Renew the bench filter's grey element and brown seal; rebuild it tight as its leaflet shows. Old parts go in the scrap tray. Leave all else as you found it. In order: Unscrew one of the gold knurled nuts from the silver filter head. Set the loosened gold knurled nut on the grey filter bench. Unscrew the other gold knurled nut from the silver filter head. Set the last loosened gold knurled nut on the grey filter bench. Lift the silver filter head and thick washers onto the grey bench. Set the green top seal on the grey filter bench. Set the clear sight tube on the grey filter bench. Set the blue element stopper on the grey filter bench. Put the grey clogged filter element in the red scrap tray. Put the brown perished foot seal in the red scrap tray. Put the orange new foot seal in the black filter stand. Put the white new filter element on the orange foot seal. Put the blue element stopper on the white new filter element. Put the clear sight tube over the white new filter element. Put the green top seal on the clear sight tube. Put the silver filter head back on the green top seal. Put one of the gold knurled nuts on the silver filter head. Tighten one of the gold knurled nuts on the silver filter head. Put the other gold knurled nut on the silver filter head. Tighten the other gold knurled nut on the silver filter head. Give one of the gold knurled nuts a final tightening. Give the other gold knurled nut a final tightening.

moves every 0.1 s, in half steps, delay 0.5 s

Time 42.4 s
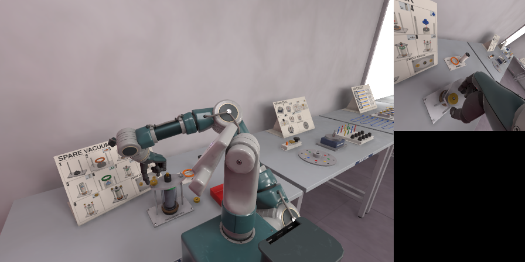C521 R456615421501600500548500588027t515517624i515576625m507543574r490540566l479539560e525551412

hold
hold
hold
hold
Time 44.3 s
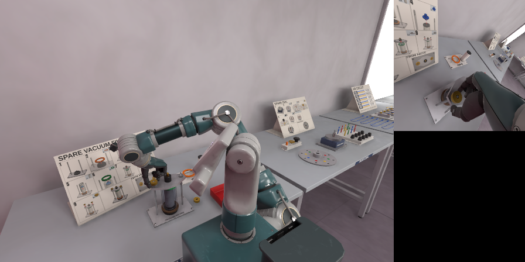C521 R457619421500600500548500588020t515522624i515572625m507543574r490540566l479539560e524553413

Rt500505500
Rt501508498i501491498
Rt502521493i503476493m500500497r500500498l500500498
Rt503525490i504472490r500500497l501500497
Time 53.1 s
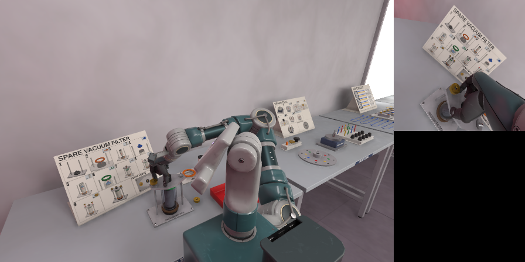C521 R462619421500600500423500564027t515518624i514575625m506544574r490540566l479539560e559565435

R510500549i499496499e526518511
R484502546i499503501e503516512
R467502522i499506501
R462500492i499508501
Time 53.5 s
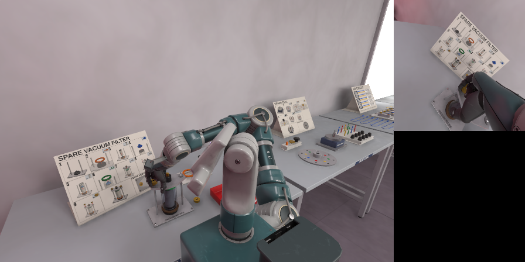C521 R463619411500600500422500562029t515517624i516578626m506544574r490540566l479539560e557562433

R473498464i500507501
R489498441i501504501
R510498441i502496500
R531498456i503487500
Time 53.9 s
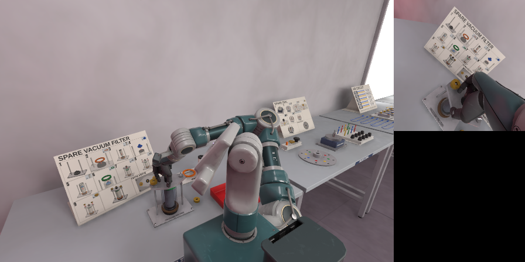C521 R465618421500600500422500563024t515518624i515570625m506544574r490540566l479539560e563565435

R541498492i502480500
R537500529i500481499e541512507
R515502552i498489499
R488502551
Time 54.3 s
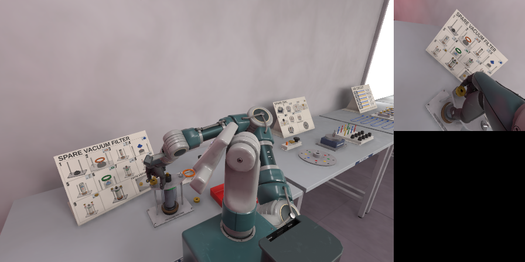C521 R460618415500600500423500563035t515518624i513592625m506544574r490540566l479539560e556563434

R468502526i498502500
R460498491i499505501
R472496462i499507501
R488496437i500506501
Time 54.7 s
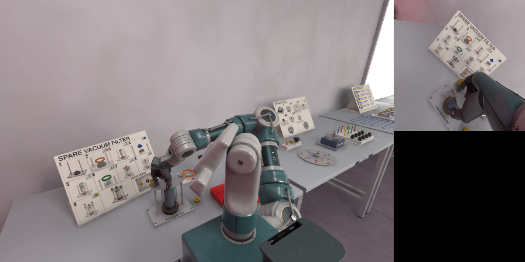C521 R467618416500600500422500562024t515517624i517570625m506544574r490540566l479539560e562564434

R511500437i502496500
R533500455i504486500e521490492
R541500492i502479500
R535500529i500483498
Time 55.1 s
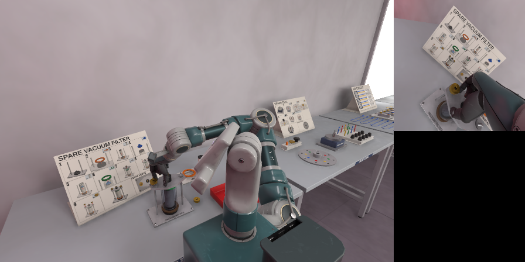C521 R462618421500600500423500564027t515518624i514575625m506544574r490540566l479539560e559565435

R512500549i499493499
R485500548i499499499
R467502524i499502500
R462500492i499505501
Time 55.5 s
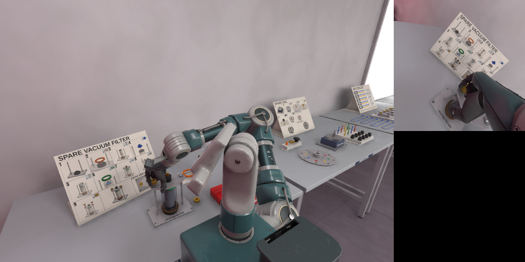C521 R463618411500600500422500562030t515517624i517581626m506544574r490540566l479539560e557562433

R472500462i499508502
R484500438i500507501e477478484
R507500436i502498500
R532500451i503487500
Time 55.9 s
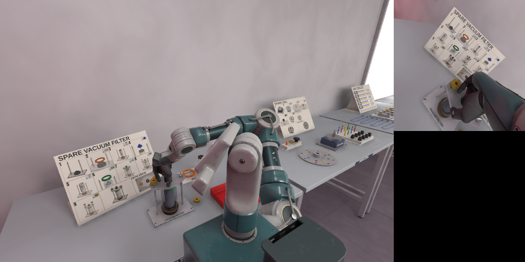C521 R465618421500600500422500563023t515518624i516567624m506544574r490540566l479539560e563566435

R543500492i502482500
R534498532i500489499
R507500548i500496500
R484502546
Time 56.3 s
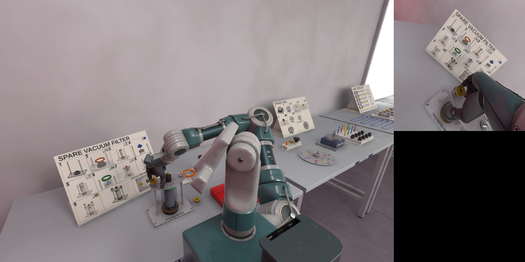C521 R460618416500600500423500564035t515518624i512591625m506544574r490540566l479539560e556563434

R467502522i499504501
R462502492i499505501
R466498483i500504500e467488493
R472494489i501500500
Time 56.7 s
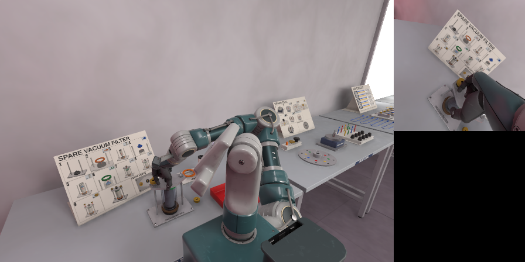C521 R467618416500600500422500563025t515517624i516570625m506544574r490540566l479539560e562564434

R481494499
R488496503i501498500
R493498504
R494498502
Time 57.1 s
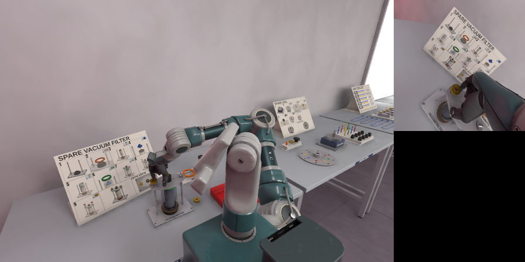C521 R461618421500600500423500563028t515518624i514578626m506544574r490540566l479539560e559566435

Ri499500500
hold
hold
hold
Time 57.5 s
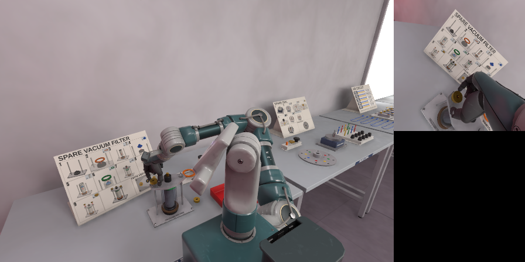C521 R457617421500600500422500563027t515517624i515576626m506544574r490540566l479539560e555565435

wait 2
Rt500505500i500494500
hold
Rt500505500i500494500
Rt500505500i500494500
Rt500504500i500494500
Rt500504500i500494500
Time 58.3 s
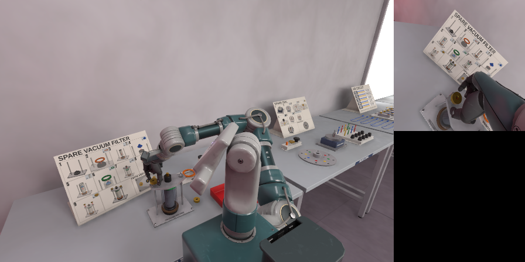C521 R457617422500600500422500563027t515517624i515576626m506544574r490540566l479539560e554565435

Rt500505500i500499500
Rt500505500
Rt500504499i501493498
Rt501509497i502485496m500500498r500500498l500500498
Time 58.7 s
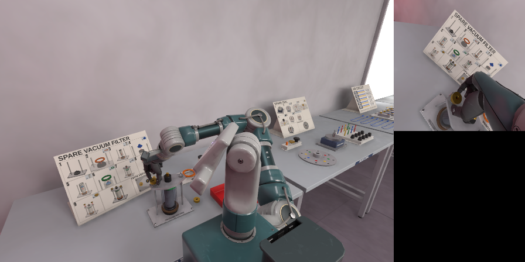C521 R457617422500600500422500563017t515524625i515569626m506544574r490540566l479539560e554565435

Rt501515495i503479494m500500497r500500497l501500497
Rt501516495i503479494m500500497
R501492496i503481494m500500497r500500497l501501497
R501480496t502517495m500500497r500500497
R495472491m500500497l500500498
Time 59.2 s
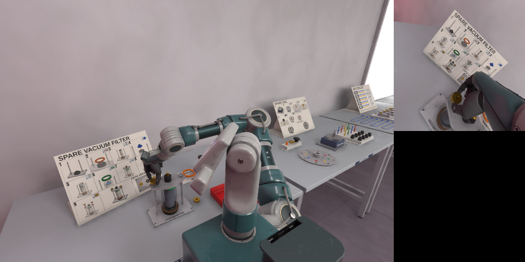C521 R457617422500600500422500563014t515527625i515568626m506544574r490540566l479539560e555565435

R489474484m500500497r500500497l500500498
R476490476
R464510462m500500497r500501497l500501498
R455534453e442494485
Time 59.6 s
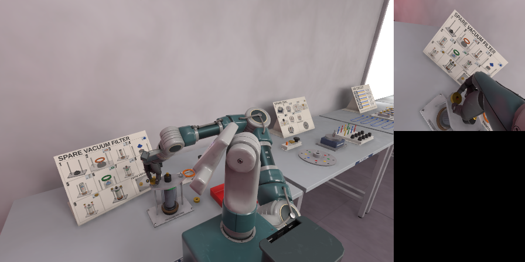C521 R457617422500600500422500563012t515527624i515566626m506544571r490540563l479539557e555565435

R450556450500502500500m500500497r500501498l500501498e430498482
R453574453500506500500
R459586460500508500500
R470594467501506502500m500501498r499501499l500501499
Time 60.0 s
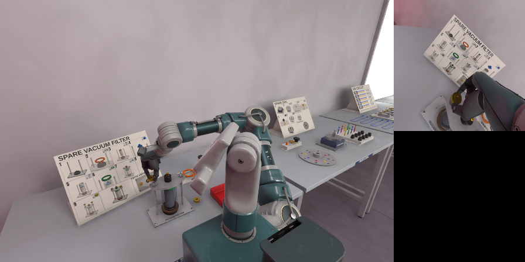C521 R454612419500600500422500563012t515527624i515565626m507544567r490540560l479540554e552563433

R482598472501506502500e443528496
R491596476500506500500e447530496
R496590478500506500500t501517495r500502499e451534497
R498580484500504500500e461534501
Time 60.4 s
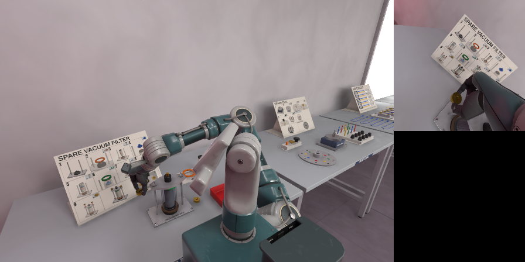C521 R444624410501600500423501564012t515527624i515565626m507544564r490541557l478541552e538562430

R499562490
R500544494
R501528498
R501516498
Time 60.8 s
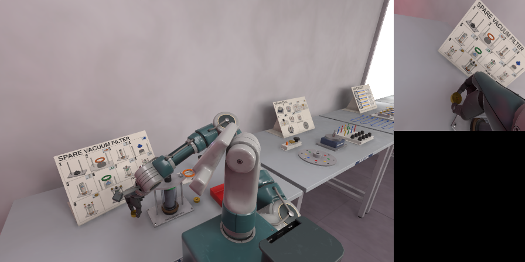C521 R439644404500600500427500568013t515527624i515565626m507545562r490542556l478542551e525568429

hold
hold
Rt500513497i502486496
Rt500504499i501495499
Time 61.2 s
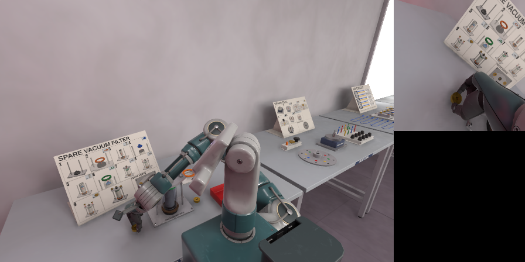C521 R439658402500600500428500569013t515527624i515565626m507545562r490543556l478542551e518574429

Rt500499500i500501500
Rt500499500i500501500
Rt500498500i500502500
Rt500498500i500502500
Rt500494500i500506500m500499502r500499501l500499501
Rt500492500i500509500m500499506r500499502
Rt500494500i500507500m500499509r500498506l501498505
Rm500500508r500499504l501499503
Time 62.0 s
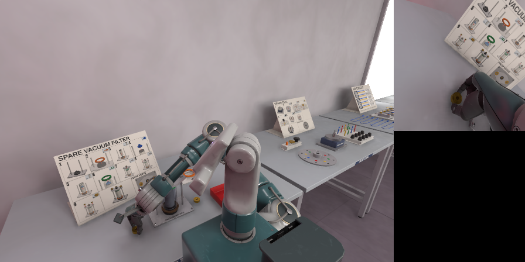C521 R439660402500600500428500569016t515525624i515567626m507545562r490543556l478542551e518576430

Rm500500506r500498507l501499506
Rr500499505l500499504
R499496498l500499504
R499482498r500500502
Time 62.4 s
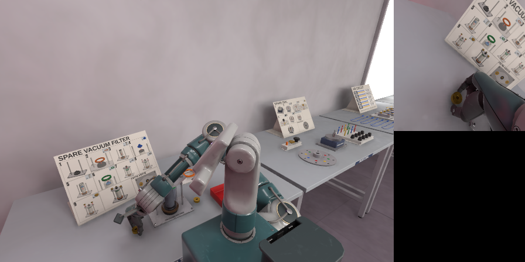C521 R439660402500600500428500569023t515520624i515573626m507544564r490543557l478541551e518576430

R500464500
R499442502m499500501e521470494
R500424506e529462492
R500410515e538462495
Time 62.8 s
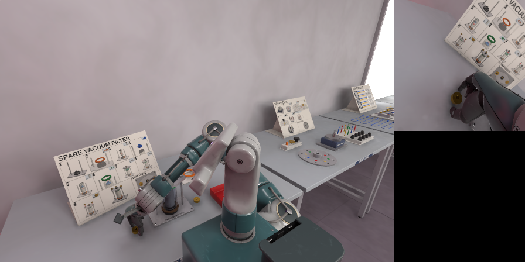C521 R439660402500600500428500569028t515517624i515577626m507544573r490540564l479540557e518576430

R505404526500502500500e546466499
R514404534500504500500e552468502
R525408537500508500500
R539414541502514499500
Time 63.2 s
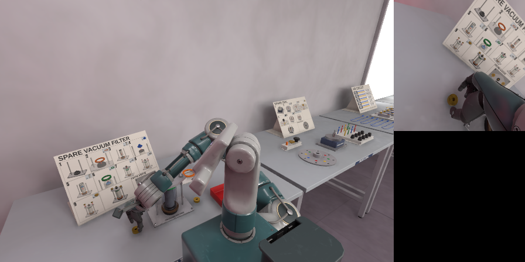C521 R439653403500600500428500569028t515517624i515577626m507544574r490540566l478539559e520572429

R550422544500520500500
R563434544500522500500
R571448546499522498500e573482500
R574462547501520498500
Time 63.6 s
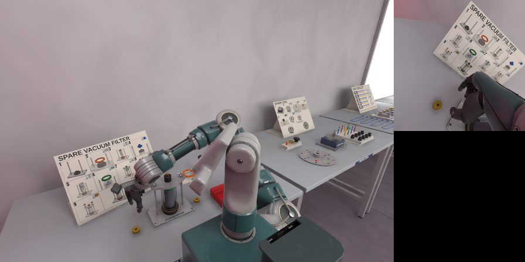C521 R440633408500600500429500570028t515517624i515577626m506543574r490540566l478539559e530564428

R571474546502516499500
R560492537
R545506525499504498500
R522522512
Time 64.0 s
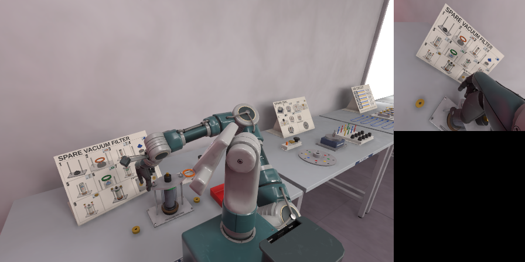C521 R451617417499600500439500579028t515517624i515577626m506543574r490540566l478539559e544559429

R507532502
R499532498e499506504
R499522496
R499510496
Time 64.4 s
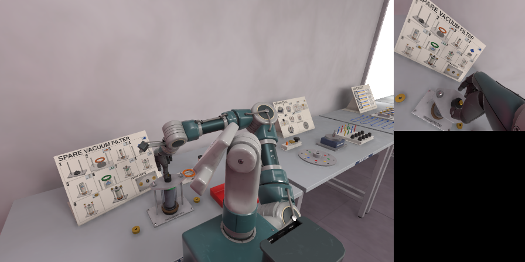C521 R466611427499600500448499585028t515517624i515577626m506543574r490540566l478539559e559559430

hold
R499502498
hold
hold
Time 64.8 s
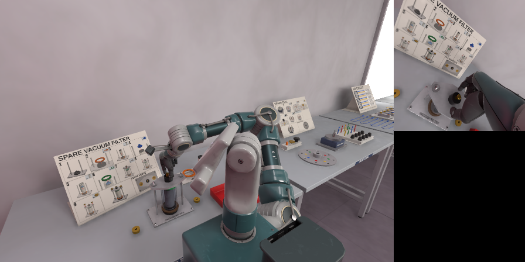C521 R469617429500600500448501586028t515517624i515577626m506543574r490540566l478539559e562561432

hold
Rt500505500i500494499
hold
Ri500494500
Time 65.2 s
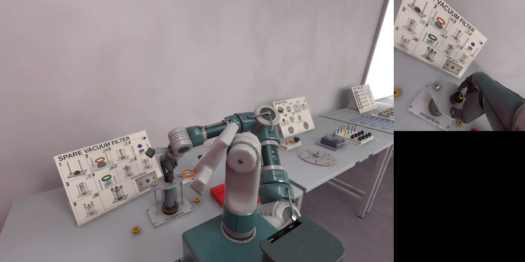C521 R469618429500600500449500586028t515517624i515577626m506543574r490540566l478539559e562561432

Rt500504500i500496500
Ri500496500
Rt500503500i500495500
Rt500504500i500498500
Rt500504500i500501500
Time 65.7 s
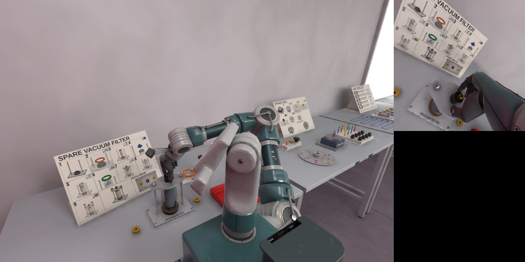C521 R469619429500600500449500586022t515521624i515572625m506543574r490540566l478539559e562561432

Rt500504500
Rt500504500
Rt500505499i500492499m500500499
Rt501511497i502485497m500500497r500500497l501501498
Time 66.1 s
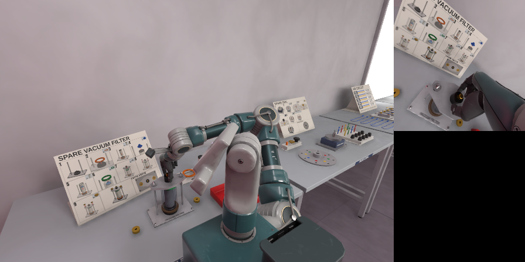C521 R469619429500600500449500586017t515524624i515569626m506543574r490540566l478539559e562561432

Rt501517494i502480494
Ri502482495m500500497r500500497l501501497
R501494496t501519494i502481494m500500497r500500497
R501482496i503482495m500500497r500500497l500500498
R499472496m500500497r500500497l500500498
R499468496m500500497r500500497l500500498
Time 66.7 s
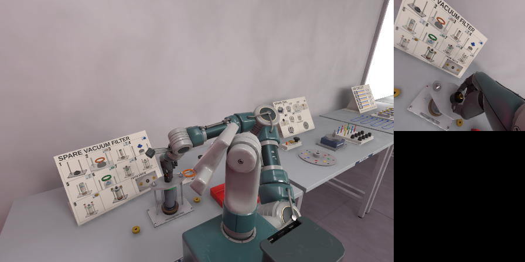C521 R469619429500600500449500586013t515528624i516568625m506544572r490540564l479539558e562561432

R499466496
R499462496t502518495m500500497r500501497l500501498
R501466481
R502476458m500500497l500501498
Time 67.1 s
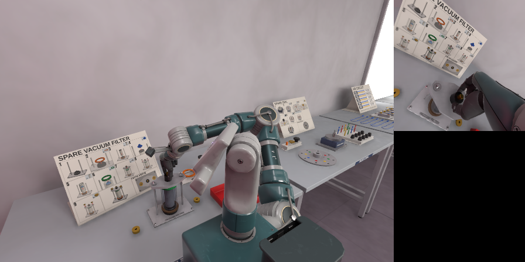C521 R470617429500600500448500586012t515528624i515568625m506544569r490540561l479540555e562561432

R504494432e490476478
R504512412m500501498r499501499l500501499e480472474
R502532404e468474476
R494550408500498500500
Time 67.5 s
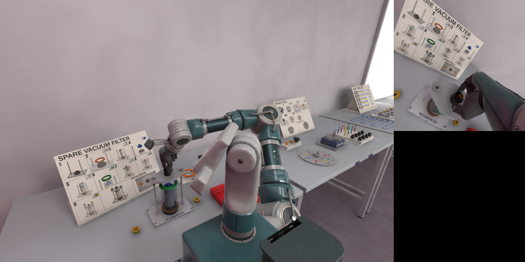C521 R470610428500600500449500586012t515529624i516568625m506544566r490541558l479541553e563560431

R485568419500492500500r500502499
R479584433500484500500
R476592446498476501500
R478596452498472501500e437526512
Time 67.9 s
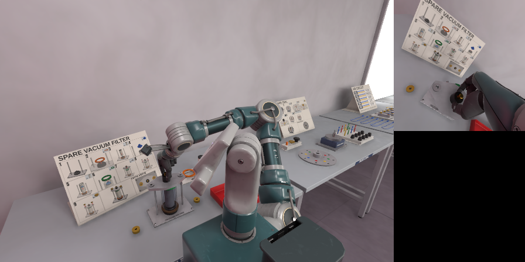C521 R470610413500600500448500586012t515529624i516568625m506544563r490542557l478542551e560555426

R482596457500474500500e433528507
R483592461500480500500e431532505
R487580470500488500500e439534505
R493566481e451530504
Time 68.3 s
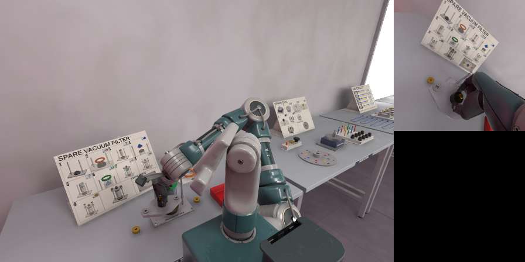C521 R467626398500600501442499581013t515529624i516568625m506545563r490543556l478542551e548553424

R497548490e466524504
R499530496e480516504
R499516498e490510503
Re496504501
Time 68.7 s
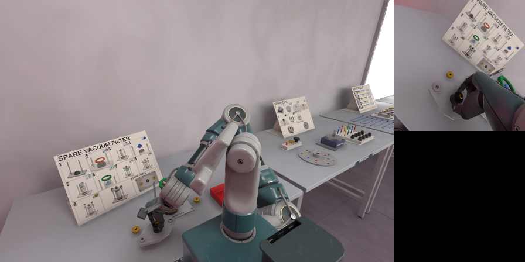C521 R463646390500600500429500570012t515529624i516568625m506545563r490543556l478542551e533559425

hold
hold
hold
R501502498t501509498i501490498
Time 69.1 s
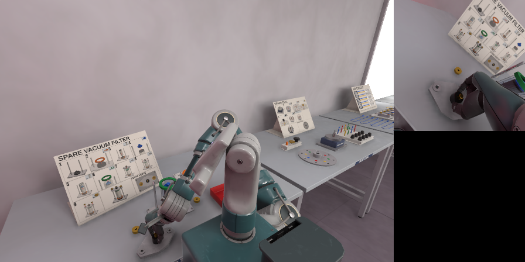C521 R462656389500600500428500570012t515529624i516568625m506545563r490543556l478542551e525564426

Rt499500500i500499500
Rt500499500i500501500
Rt500498500i500501500
Rt500498500i500502500
R499500498t500497500i500502500
Rt500491500i500509500m500499504r500498504l501498502
Rt500486500i500513500m500498507l500499503
Rt500482500i500517500m500499509r500498507l501498505
Rt500481500i500517500r500500504l500499503
Rt500481500i500517499m500501505r500500504
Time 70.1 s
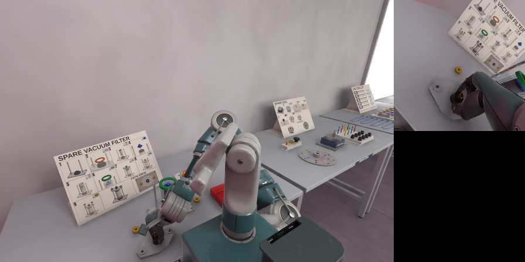C521 R462657389500600500428500570016t515526624i515571626m506545563r490543556l478542551e524565426

Ri500510500r500500502l500500502
Rr500500502
Rr500500502
R499490498l500500502
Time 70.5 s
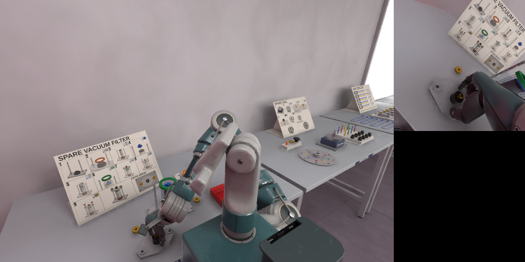C521 R462657389500600500428500570035t515513624i515584626m506543569r490541560l478541554e524565426

R499472498r500499501
R503450503r500499501
R511428509l501499501e560466499
R518414520502502499500e576462497
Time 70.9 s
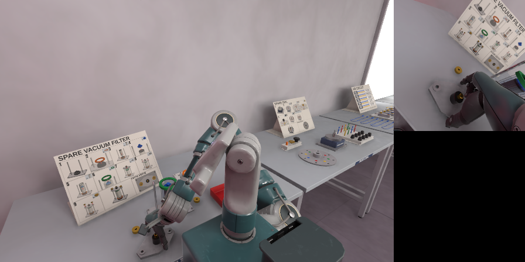C521 R462657389500600500428500570062t515495624i515600626m506544574r490541564l478540557e524565426

R525408530503508497500e580464496
R529408542506514492500e575470493
R527410551507518490500e566474489
R521418560509520487500e553480489
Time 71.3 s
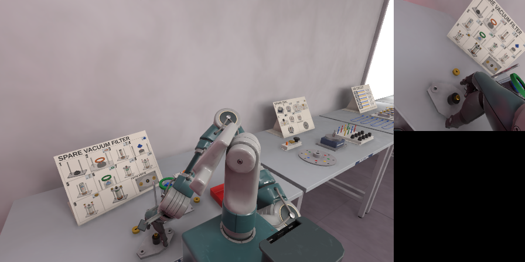C521 R462651389500600500428500570062t515494624i515599626m506544574r490540566l478540559e528562426

R515430573509522487500e538488493
R504450586509520489500e523498502
R493472598508516491500e511508509
R487494593507512494500
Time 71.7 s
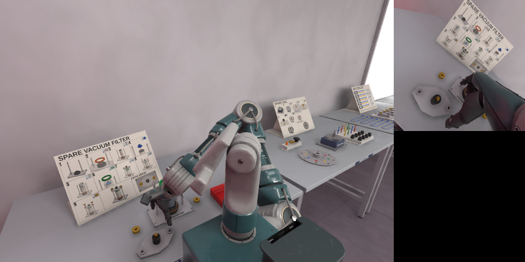C521 R468632396502600503432500573062t515494624i515599626m506544574r490540566l479539560e545554425

R488512574
R489526549
R494536523
R497536505
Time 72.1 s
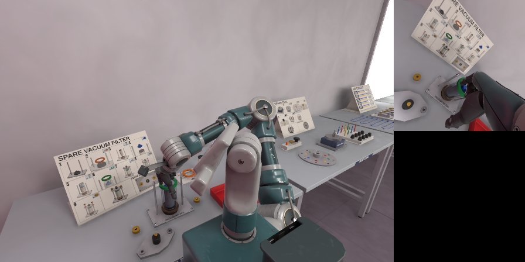C521 R472617412511599507444501583062t515494624i515599626m506544574r490540566l479539560e554552423

R499528498
R499518496
R499510496
hold
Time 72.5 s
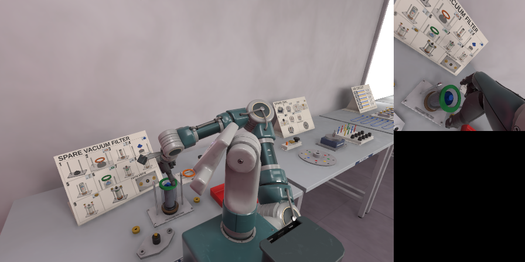C521 R469619428515599508448500586062t515494624i515599626m506544574r490540566l479539560e554556427

hold
hold
hold
Rt500505500i500498500
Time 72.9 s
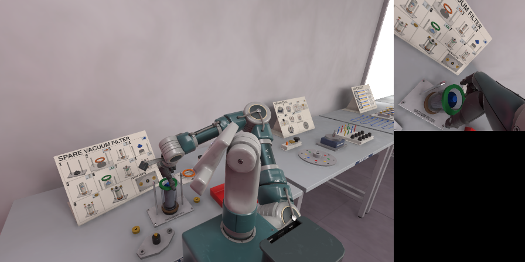C521 R469625430515599509448500586062t515494624i515599626m506544574r490540566l479539560e552558429

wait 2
Rt500504500i500497500
Rt500504500
Rt500504500i500497500
Rt500504500i500498499
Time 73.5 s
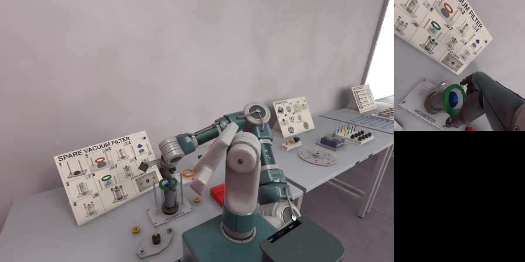C521 R469625429515599509448500586059t515497625i515598626m506544574r490540566l479539560e552558429

Rt500504500i500498499
Rt500499500i500497500
Ri500499500
Rt500504500i500495501l500500499
Rt500510500i500491500m500500497r500500497l500500498
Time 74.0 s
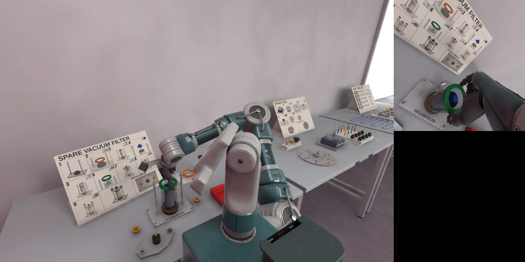C521 R469625429514599509448500586051t515503625i515594626m506544574r490540566l479539560e552558429

Rt500514500i500488500l501500497
Ri500488500m500500497r500500497
R499496496t501513500i501487500m500500497r500500497l501501497
R499490496m500500497r500500497
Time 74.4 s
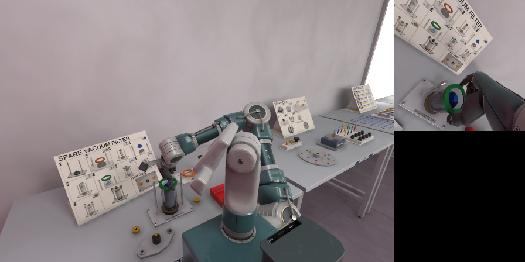C521 R469625430514599509448500586051t515502625i515592625m506544574r490540566l479539560e552558429

R503480495500502500500m500500497r500500497l500500498
R508470491500504500500t500513500m500500497r500500497l500500498e511486487
R522468483500508500500
R543472467502516499500m500500497r500501497l500501498
